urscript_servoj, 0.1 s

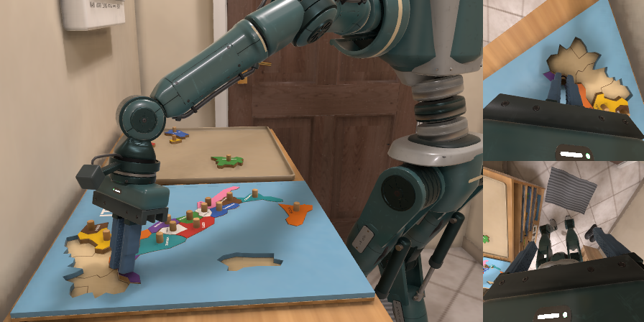R joints 96 34 -61 119 -69 115 -90, 331 -120 331, 0 0 -100, 0 -100 0, 110. L joints 81 116 -129 49 -61 47 -149, -56 827 35, -7 24 -97, 97 26 0, 10. Torso joints 444. Base. Camera -607 1014 375, 77 -55 -32, -59 -81 0
servoj([1.6690, 0.5966, -1.0675, 2.0682, -1.2051, 2.0100, -1.5659]) # right
rq_move(0) # right
servoj([1.4165, 2.0332, -2.2440, 0.8521, -1.0634, 0.8288, -2.6053]) # left
rq_move(231) # left
set_torso([0.444])
set_base([0.000, 0.000, 0.0000])

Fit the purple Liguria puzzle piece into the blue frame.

servoj([1.4182, 2.0328, -2.2465, 0.8517, -1.0630, 0.8275, -2.6051]) # left
rq_move(255) # left
